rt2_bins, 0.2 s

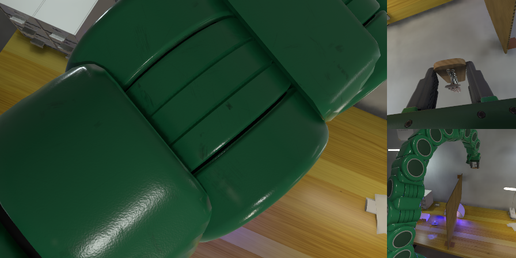R 763 -241 1249, 59 -9 -81, 14 99 -1, 45. Camera 453 -196 1632, 26 12 -96, 43 -90 0

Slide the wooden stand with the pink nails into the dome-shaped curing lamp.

0 124 168 127 127 122 95 159
